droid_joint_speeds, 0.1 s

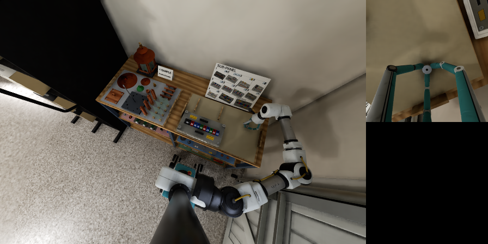R joints 81 56 -78 77 -97 90 -98, 602 -360 30, 0 0 -100, 47 -88 0, 21, tips 0 -17 198, 14 8 199, -15 9 198. Torso joints 308. Base. Camera 91 10 988, 35 14 -93, 36 -93 -1

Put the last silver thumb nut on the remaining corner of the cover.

[0.11, 0.02, 0.04, 0.04, 0.03, 0.15, 0.01, 0.97, 0.000, 0.000, 0.000, 0.000, 0.000, 0.000, 0.000, 0.000, 0.000, 0.000, 0.000, 0.000, 0.00]
